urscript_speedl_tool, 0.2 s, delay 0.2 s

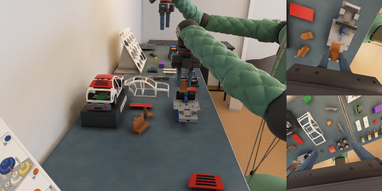R 121 150 1380, 0 100 0, 32 0 95, 110. L 167 327 931, 0 100 0, 100 0 -3, 29. Camera 1336, 0 38 93, 100 -1 0

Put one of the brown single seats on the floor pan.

speedl(in_tool([-0.002, 0.002, -0.001, 0.00, 0.00, 0.00]), a=5) # right
rq_move(0) # right
speedl(in_tool([0.054, -0.007, 0.046, 0.01, 0.03, 0.09]), a=5) # left
rq_move(210) # left
